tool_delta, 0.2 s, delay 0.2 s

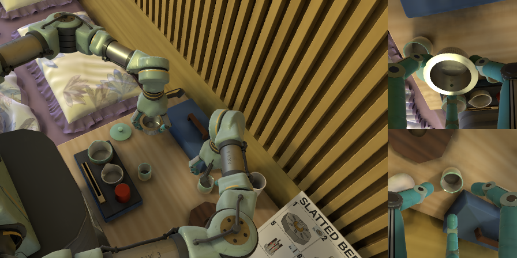R 160 861 446, -1 100 0, -57 0 82, 63, tips 0 -40 147, 34 20 146, -34 19 146. L -24 860 604, 0 100 0, 82 0 -57, 57, tips 0 35 146, 33 -19 146, -31 -19 146. Camera 1741, 11 82 57, 99 -13 0

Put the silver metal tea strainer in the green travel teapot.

R500500500500500500501i500500500m501500500 L454475498500500500485t500492498i485508496m513507496
